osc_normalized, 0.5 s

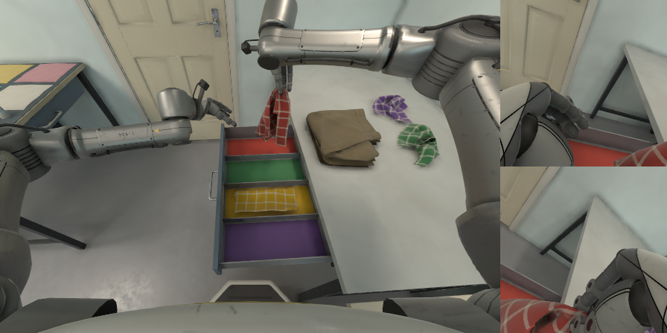R 732 -106 1038, -12 -19 -97, 98 -18 -9, 0, tips 17 44 134, 25 57 136, 6 54 137, -12 51 131. L 701 73 948, 14 -76 -63, -92 -34 20, 69, tips 12 -8 134, 25 -93 136, 6 -93 136, -11 -93 131. Base. Head 0 52. Camera 132 1 1376, 62 0 -79, 0 -100 0

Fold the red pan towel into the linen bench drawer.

[-0.016, 0.023, -0.009, 0.000, -0.023, -0.205, 1.00, 0.000, 0.000, 0.000, 0.000, 0.000, 0.000, 0.000, 0.000, 0.000, 0.000, 0.000, 0.000, -0.003, -0.034, -0.023, -0.020, -0.029, 0.039, 0.07, 0.014, -0.061, 0.000, 0.000, 0.066, 0.000, 0.000, 0.066, 0.001, 0.000, 0.063, 0.000, 0.000, 0.000, 0.000, 0.000, 0.000]
